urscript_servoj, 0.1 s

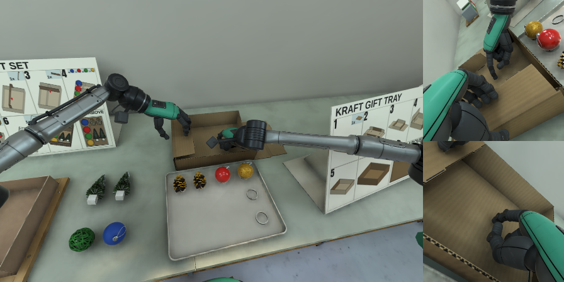R joints 73 59 -88 113 -148 59 -108, 523 -188 7, 6 1 -100, 100 -1 6, 0, tips 32 78 94, 29 110 122, 5 41 64, -10 38 59, -22 38 54. L joints 78 19 -71 59 109 -66 -64, 580 -18 77, -1 -18 -98, 3 98 -18, 49, tips 14 -15 124, 21 -79 126, 4 -79 125, -13 -79 122, -27 -81 110. Torso joints 231. Base. Head -14 38. Camera 141 -20 484, 67 -19 -72, -24 -97 3
servoj([1.2783, 1.0237, -1.5382, 1.9759, -2.5879, 1.0267, -1.8836]) # right
rq_move(255) # right
set_thumb([0.032, 0.078, 0.094]) # right
set_index([0.029, 0.110, 0.122]) # right
set_middle([0.005, 0.041, 0.064]) # right
set_ring([-0.010, 0.038, 0.059]) # right
set_little([-0.022, 0.038, 0.054]) # right
servoj([1.3574, 0.3378, -1.2330, 1.0314, 1.9009, -1.1463, -1.1253]) # left
rq_move(125) # left
set_thumb([0.014, -0.015, 0.124]) # left
set_index([0.021, -0.079, 0.126]) # left
set_middle([0.004, -0.079, 0.125]) # left
set_ring([-0.013, -0.079, 0.122]) # left
set_little([-0.027, -0.081, 0.110]) # left
set_torso([0.231])
set_base([0.000, 0.000, 0.0000])
set_head([-0.2429, 0.6641])

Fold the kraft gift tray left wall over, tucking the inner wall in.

servoj([1.2820, 1.0000, -1.5501, 1.9362, -2.5293, 1.0376, -1.9253]) # right
set_thumb([0.033, 0.078, 0.094]) # right
set_index([0.028, 0.095, 0.126]) # right
set_ring([-0.010, 0.037, 0.059]) # right
servoj([1.3520, 0.3201, -1.2348, 1.0019, 1.8976, -1.1459, -1.1408]) # left
rq_move(124) # left
set_thumb([0.015, -0.016, 0.124]) # left
set_ring([-0.013, -0.078, 0.122]) # left
